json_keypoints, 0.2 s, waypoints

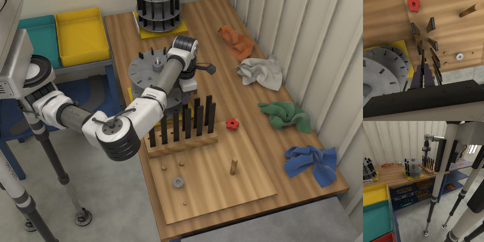R 687 69 1045, 0 0 -100, 22 -98 0, 5. Base. Camera 616 -812 1987, 4 64 -77, 100 -7 0
{"arm": {"points": [687.4, 69.5, 1164.8, 684.2, 81.4, 1044.8, 689.8, 56.5, 1044.9]}, "base": [0.0, 0.0, 0.000]}

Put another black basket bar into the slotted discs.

{"arm": {"points": [687.1, 69.5, 1200.8, 684.7, 78.9, 1080.8, 689.3, 59.0, 1080.9]}, "base": [0.6, 0.3, 0.000]}
